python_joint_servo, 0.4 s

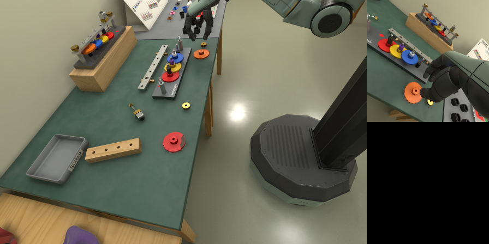R joints 17 6 114 10 -82 -14, 594 -96 911, 5 0 -100, 100 -1 5, 29, tips 20 32 149, 31 80 150, 8 80 150, -13 48 79. Torso joints 678. Base. Camera 448 663 1310, 24 -58 -78, -97 -20 -15
arm.servo_j([0.291, 0.108, 1.997, 0.179, -1.426, -0.241])
arm.gripper.move(0.029)
arm.move_thumb(0.020, 0.032, 0.149)
arm.move_index(0.031, 0.080, 0.150)
arm.move_middle(0.008, 0.080, 0.150)
arm.move_ring(-0.013, 0.048, 0.079)
torso.move(0.678)
base.move(0.000, 0.000, 0.000)

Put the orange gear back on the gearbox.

arm.servo_j([0.286, 0.071, 1.910, 0.168, -1.306, -0.253])
arm.move_index(0.031, 0.081, 0.150)
